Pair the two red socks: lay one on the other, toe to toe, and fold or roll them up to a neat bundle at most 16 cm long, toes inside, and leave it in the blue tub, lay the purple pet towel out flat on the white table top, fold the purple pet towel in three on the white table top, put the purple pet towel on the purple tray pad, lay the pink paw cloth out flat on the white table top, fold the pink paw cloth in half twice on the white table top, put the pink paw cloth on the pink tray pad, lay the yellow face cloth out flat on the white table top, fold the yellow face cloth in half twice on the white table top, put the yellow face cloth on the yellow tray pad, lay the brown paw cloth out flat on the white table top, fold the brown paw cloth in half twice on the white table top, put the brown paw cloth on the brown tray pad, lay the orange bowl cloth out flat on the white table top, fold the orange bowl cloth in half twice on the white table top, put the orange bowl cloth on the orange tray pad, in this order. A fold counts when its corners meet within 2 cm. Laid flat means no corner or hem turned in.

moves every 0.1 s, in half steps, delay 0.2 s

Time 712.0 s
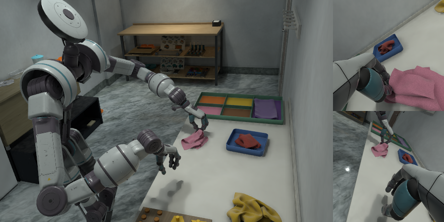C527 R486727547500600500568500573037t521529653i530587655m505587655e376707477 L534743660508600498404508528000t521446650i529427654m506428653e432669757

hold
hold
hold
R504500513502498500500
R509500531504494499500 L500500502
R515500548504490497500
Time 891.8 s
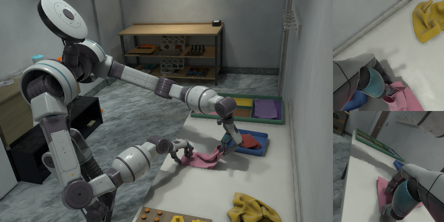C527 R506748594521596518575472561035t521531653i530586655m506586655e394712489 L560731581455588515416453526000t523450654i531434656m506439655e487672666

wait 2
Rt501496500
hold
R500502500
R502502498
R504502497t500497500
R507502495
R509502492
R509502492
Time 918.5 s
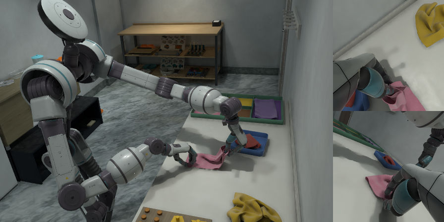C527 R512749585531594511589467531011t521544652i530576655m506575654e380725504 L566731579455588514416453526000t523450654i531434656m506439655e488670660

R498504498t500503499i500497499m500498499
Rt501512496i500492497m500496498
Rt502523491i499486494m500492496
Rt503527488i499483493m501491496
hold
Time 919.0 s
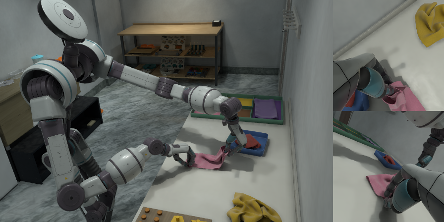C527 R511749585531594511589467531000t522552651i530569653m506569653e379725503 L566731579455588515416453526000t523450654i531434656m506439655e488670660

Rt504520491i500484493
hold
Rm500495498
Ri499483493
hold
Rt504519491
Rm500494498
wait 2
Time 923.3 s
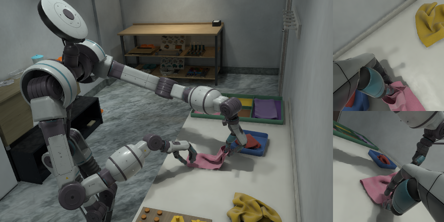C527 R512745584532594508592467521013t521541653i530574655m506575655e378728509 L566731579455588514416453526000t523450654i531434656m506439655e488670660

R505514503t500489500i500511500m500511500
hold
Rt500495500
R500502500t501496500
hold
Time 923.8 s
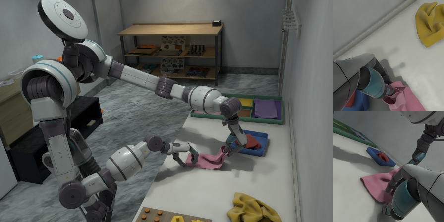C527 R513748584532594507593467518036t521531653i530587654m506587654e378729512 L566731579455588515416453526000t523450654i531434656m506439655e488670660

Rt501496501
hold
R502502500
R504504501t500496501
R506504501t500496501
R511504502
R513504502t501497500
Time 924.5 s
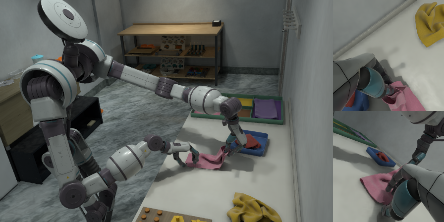C527 R513747584532595506593468518039t521528653i530588654m506588654e378729512 L566731579455588515416453526000t523450654i531434656m506439655e488670660

R514506502
R514506500
R512504500t501500500
R512504500t500501500
R513502502t500502500
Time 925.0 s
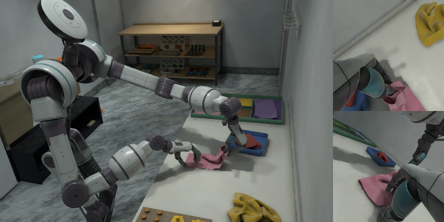C527 R516747585531595506593468518042t522525653i530588654m506588654e381729513 L566731579455588515416453526000t523450654i531434656m506439655e488670660

R513502502
R512502500t500502500
R512500500
R512500500
R511500502t499501500
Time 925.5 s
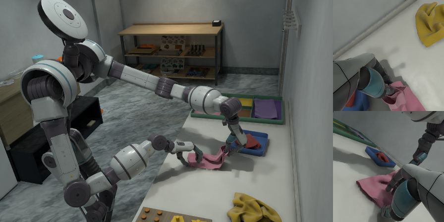C527 R518747585531595506593468518040t522527653i530588654m506588654e383729514 L566731579455588515416453526000t523450654i531434656m506439655e488670660

R508500501
R506500501
R504500499
R502500500
hold
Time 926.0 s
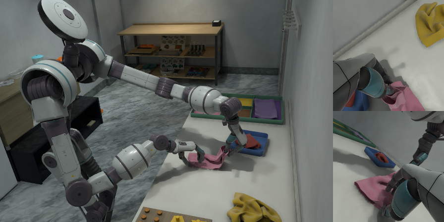C527 R520747585532595506593467518039t521528653i530588654m506588654e385729515 L566731579455588515416453526000t523450654i531434656m506439655e488670660

hold
hold
hold
hold
R500500500
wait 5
R500498500
R502496500
R504496501
R506500501
R506502501
R504502499
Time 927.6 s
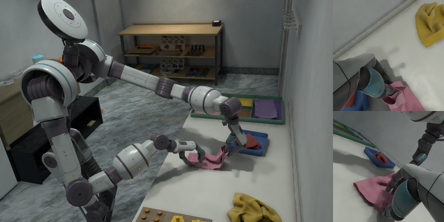C527 R521746585532594506593467518039t521528653i530588654m506588654e385728515 L566731579455588515416453526000t523450654i531434656m506439655e488670660

R502504500
R500506500
R500506500e501496494
Rt500499500
hold
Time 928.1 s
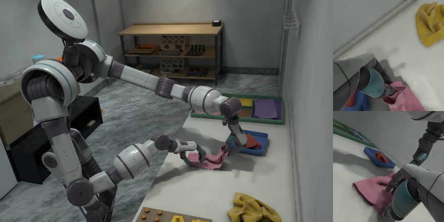C527 R522747585532595506593467518039t521529653i530588654m506588654e386728515 L566731579455588515416453526000t523450654i531434656m506439655e488670660

hold
hold
R498504500t500498500
R496504501
R494504501
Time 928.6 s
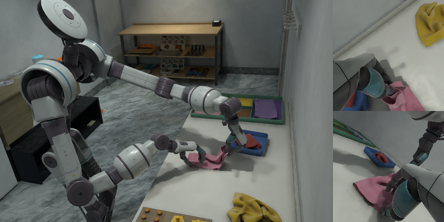C527 R522747585532595506593468518038t521529653i530588654m506588654e386728514 L566731579455588515416453526000t523450654i531434656m506439655e488670660

R490502502t501497501
R488502500t501496501
R488502500
R488504500
R488504500t500496501
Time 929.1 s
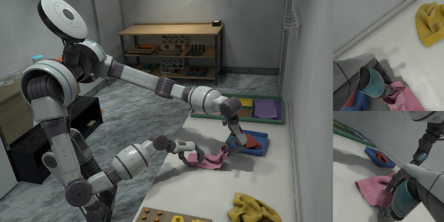C527 R519747585532594507593467518039t522529653i530588654m506588654e384728514 L566731579455588514416453526000t523450654i531434656m506439655e488670660

R488504500
R488504500
R488504502t500495501
R486504502
R486506500t500495500
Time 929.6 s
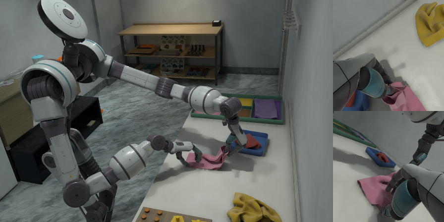C527 R516747585532594506593467518038t522529653i530588654m506588654e381729513 L566731579455588514416453526000t523450654i531434656m506439655e488670660

R488506500t500495500
R492506501
R494504501t500494501
Rt500494501
Rt500493501
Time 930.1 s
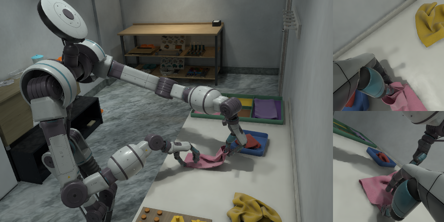C527 R514747586532595506593467518038t521529653i530588654m506588654e379729513 L566731579455588514416453526000t523450654i531434656m506439655e488670660

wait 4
R495496497t500493501
R491486494
R488472488
R487466484500498498500t500503500i500499500m500498500
R491474481501488496500t500506499m500499500
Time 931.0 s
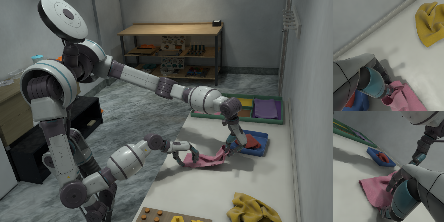C527 R512745585532595506593467518045t521523654i530588654m506588654e378729512 L566731579455588515416453526000t523450654i531434656m506439655e488670660

R497490480505476493500t501514498i500494499m500497499
R502498477505470491500t500505499i500498500m500498500
R504500479505468491500t500504500i500496500m500495500
R509498480507466491500t499502501i500497501
R511498484506466491500m500495500
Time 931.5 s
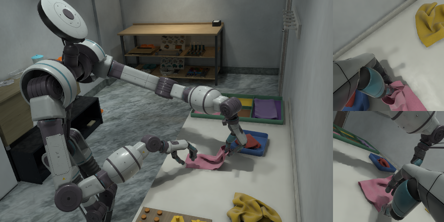C527 R511741580536592513587462533032t522532653i530584654m506585654e379720495 L566731579455588515416453526000t523450654i531434656m506439655e488670660

R514500485506468491500t500504500i500496500m500496500
R514502487508468490500t500505500i500496500m500496500
R515502491508468490500t501508498i500494498m500498499
R515502493509470492500t500501500i500499500m500499500
R513502496510476496500t500502500i500498500m500498500e568408446
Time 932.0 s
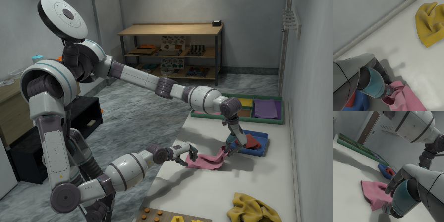C527 R514740577538588528570453554021t521537653i530578655m506578654e389701474 L566731579455588515416453526000t523450654i531434656m506439655e488670660

R513500496508482499500t500504499i500498500m500499500e556424462
R511504496504486499500t500499500i500501500m500500501e546440476
R511502494504488497500t500501500i500499500m500499500e534458486
R510502498504488497500t500497501i500502501m500500501e524480496
R514502500504484497500t500499500
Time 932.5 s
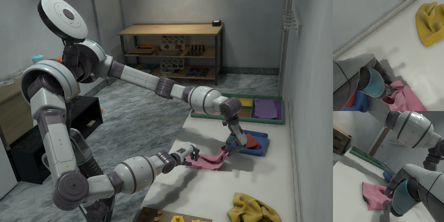C527 R517741577535585539557447563016t522541652i530576654m506577655e402683466 L566731579455588515416453526000t523450654i531434656m506439655e488670660

R521498502505478495500t501507498i500495499m500497499
R519500505507478495500t500502500i500497499m500498499e492564548
R515502503507482495500t500503499i500496499m500498499
R511500502504488497500t500508498i500494498m500496499
Rt501517495i500489497m500494498
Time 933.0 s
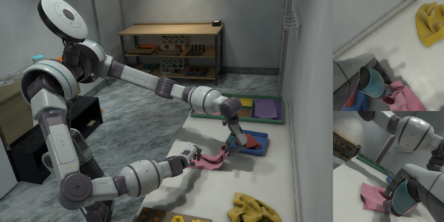C527 R521741577531582549545442568011t522543652i530573654m506575654e401694474 L566731579455588514416453526000t523450654i531434656m506439655e488670660

Rt501515495
Rt499492503i500506502m500503501
Ri500507502m500505502
hold
hold
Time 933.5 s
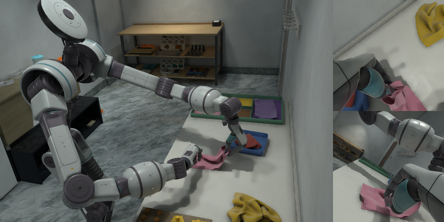C527 R522741578530581551542441569001t522549651i530569653m506571653e402695475 L566731579455588515416453526000t523450654i531434656m506439655e488670660

hold
hold
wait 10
R501500506498504502500t500498500i500502500m500501500
R502500512495510505500
R501498516491514506500t500497500i500503500m500503500
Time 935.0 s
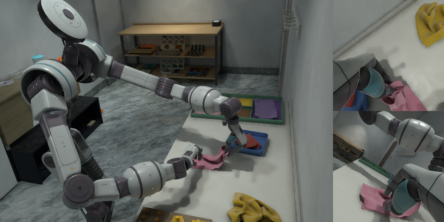C527 R522741578530581550543442569012t521542653i530574654m506574654e402694474 L566731579455588515416453526000t523450654i531434656m506439655e488670660

R501500516489516508500e548420463
R498500514489516508500t500497500i500503500m500503500e553414466
R500500510491514506500t500497500i500503500m500503500e541438479
R498500511493510505500e523468492
R497498515495508505500e505506505
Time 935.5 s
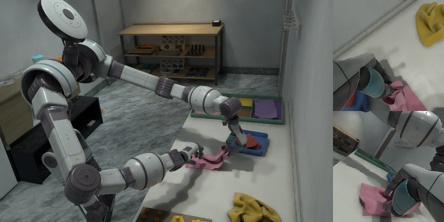C527 R522741581531587538555451567020t521538653i530578654m506578654e413678468 L566731579455588515416453526000t523450654i531434656m506439655e488670660

R500494514495510505500
R498502514491514508500t501498500i500502500m500502500
R502502514490522510500
R503502518490528510500t500497500i500503500m500503500
R503508518490532510500t500496500i500503500m500503500
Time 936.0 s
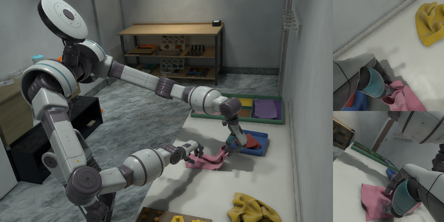C527 R522742585529591529566459563025t521535653i530581654m506581654e409688473 L566731579455588515416453526000t523450654i531434656m506439655e488670661

R503510518490530510500t500497500
R500514514492528510500t500496500i500504500m500504500
R497516509493522507500
R490520504
R492516499
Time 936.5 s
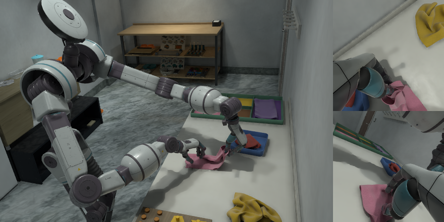C527 R522745588525595516583470547035t521530653i530586654m506586654e405705486 L566731579455588514416453526000t523450654i531434656m506439655e488670660

hold
hold
R500500500
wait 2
R498500500
R496500499
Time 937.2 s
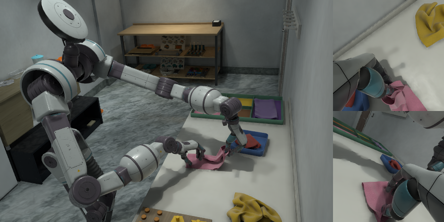C527 R521747588526596515583470547036t521530653i530586654m506586654e403706487 L566731579455588515416453526000t523450654i531434656m506439655e488670660

R492500499
R489500498
R489500498
R489500498
R487500498
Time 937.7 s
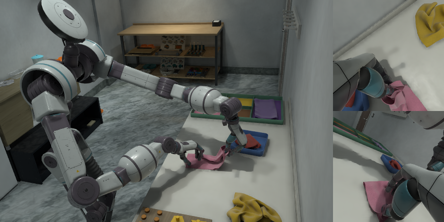C527 R519747587526595515583470547036t521530653i530586654m506586654e402706486 L566731579455588514416453526000t523450654i531434656m506439655e488670660

R487502496
R487502496
R487502496
R487502496
R489502496
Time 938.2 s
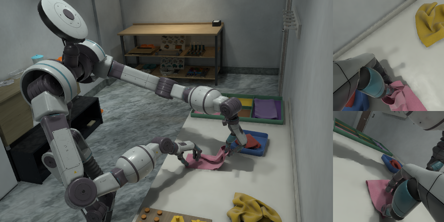C527 R516747587526595515583470547036t521530653i530586654m506586654e399706485 L566731579455588514416453526000t523450654i531434656m506439655e488670660

R489504498
R489504498
R491504497
R493504497
R496504499
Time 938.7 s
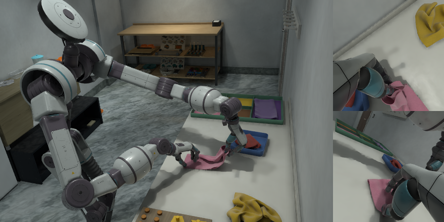C527 R513747586526595515583470547035t521531653i530586654m506586654e396707484 L566731579455588514416453526000t523450654i531434656m506439655e488670660

hold
Rt500497500
Rt501496501
hold
Rt501495501
hold
hold
Rt500495501
Rt500495501
Rt500494501
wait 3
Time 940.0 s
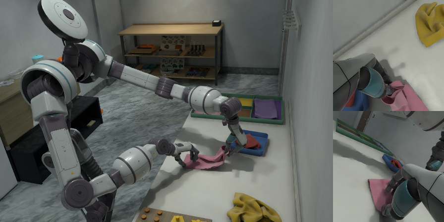C527 R512747586526596515583470547036t521531653i530586654m506586654e396706484 L566731579455588514416453526000t523450654i531434656m506439655e488670660

hold
R495494497
R492482491t500494500
R492470475e493476473
R493464461t500503500i500499500m500499500
R495474448503492495500t500506499
R496490444507484493500t501514498i499494499m500497499
R502498441510476488500t500503500i500498500m500498500
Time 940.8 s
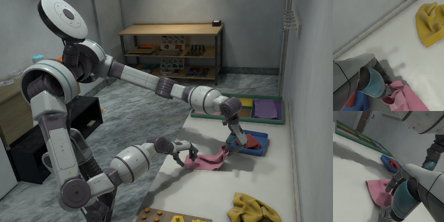C527 R511742581526595515583470547041t521525653i530586654m506586654e395702479 L566731579455588514416453526000t523450654i531434656m506439655e488670660

R508498444512472488500t500503500i500496500m500496500
R510500452510476490500t499501501i500497501m500496501
R510500464508480490500t500501500i500499500m501500500
R509500472509482492500t501511498i500493498m500497499
R515500469507488495500t500501500i500498500m500497500e528440475
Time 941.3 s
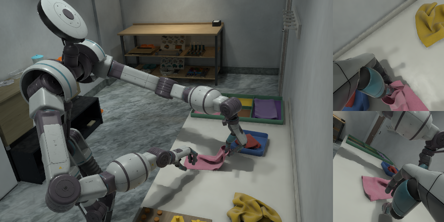C527 R512740567531591528568458560026t521535653i530581655m506581655e395680460 L566731579455588515416453526000t523450654i531434656m506439655e488670660

R518502473503490495500t500499500i500501500m500501500e490512504
R505504483504488497500t500506499i500497500m500498500e460570525
R503498483505488495500t500499500i500500501m500499500e458568528
R503500483505488495500t500502500i500498500m500499500
R507500483505486495500t501509498i500493498m500496499
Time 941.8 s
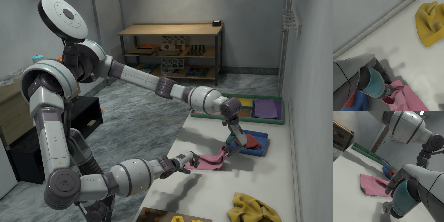C527 R514740561532588536559452565018t522540652i530577654m506580654e392682461 L566731579455588514416453526000t523450654i531434656m506439655e488670660

R512502478507480495500t500500501i500499500m500498500
R518502473509474494500t500501500i500498500m500499500
R519500472509470494500t500508497i500493498m500496499
R518498477508472497500t499499501i500500501m500498501
R516500485506478497500t500500501i500501500m500500501
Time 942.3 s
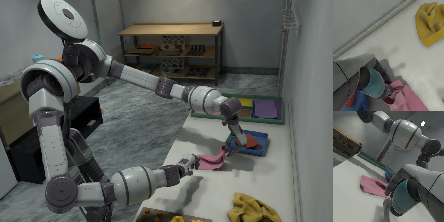C527 R517740555529583547544445571013t522542652i530574654m506577654e391693469 L566731579455588514416453526000t523450654i531434656m506439655e488670660

R512500490504484497500t501505499i500497499m500498499
Rt500499500i500501500m500499500
Rt500496501i500502501
hold
Ri500502501
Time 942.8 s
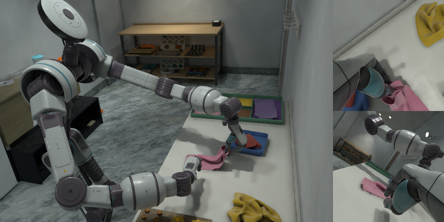C527 R520739553523580555531441574003t522548651i530570653m506574653e396695473 L566731579455588515416453526000t523450654i531434656m506439655e488670660

hold
hold
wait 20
L494498501498500498500
L484494503497500494500
L475490506496500490500
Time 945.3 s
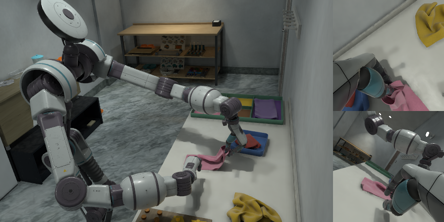C527 R520740553523581554532441574012t522542653i530574655m506574654e396695472 L566731579455588514416453526000t523450654i531434656m506439655e488670661

L469488507496500489500
L465490510496500487500
L463494509496500487500e486518557
L463496510495500483500
L462500513495500481500
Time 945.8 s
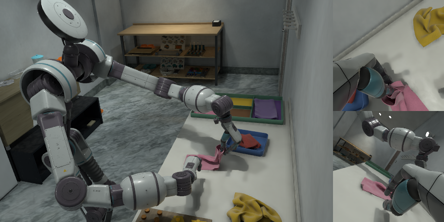C527 R520740553523581554532441574012t522542653i530574655m506574654e396695472 L559729581465593511411463527000t523450654i531434656m506439655e484675675

L460502515492500479500
L460502517492500479500
L461504519492500479500
L460506517494500479500
L462510517494500479500
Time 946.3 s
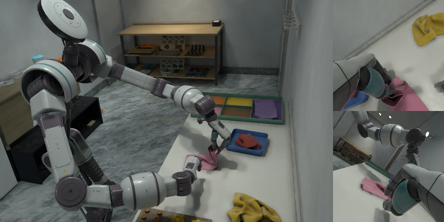C527 R520739553523581554532441574012t522542653i530574655m506574654e396695472 L550729584484598505406483529000t523450654i531434656m506439655e477682691

L462508515492500479500e469518552
L462510517492500479500
L462512515494500477500
L462516515494500477500
L464518512492500477500
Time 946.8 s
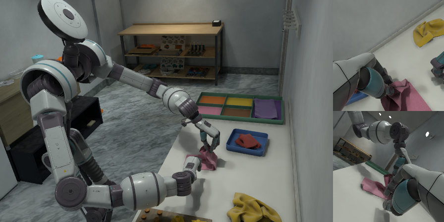C527 R520740553523581554532441574012t522542653i530574655m506574654e396695472 L540731588504600499404504529000t523450654i531434656m506439655e468688705

L463518510492502479500
L465518510495502481500
L465520508495500481500e462522527
L467522508495500481500
L467522508495500483500
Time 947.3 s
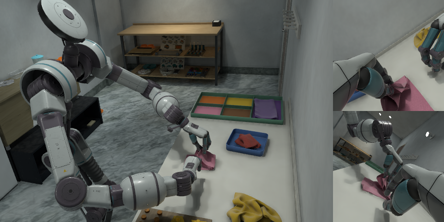C527 R520739553523581554532441574012t522542653i530574655m506574654e396695472 L532735591523597493407524529000t523450654i531434656m506439655e457694714

L470522505495500485500
L476520502496500487500
L484516503496500490500
L492508501499500494500
hold
